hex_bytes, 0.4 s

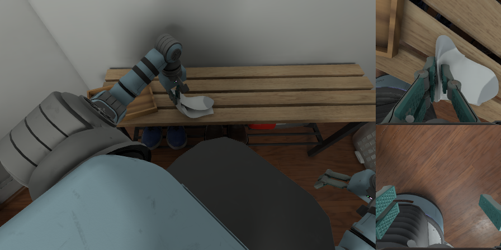R 445 589 90, 0 100 0, 72 0 -69, 120. L -53 573 458, 2 100 5, 83 -4 56, 8. Camera 1079, -1 86 50, 100 1 0

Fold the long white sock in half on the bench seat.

80080080080080080000072E9525C868E8E59A6F59
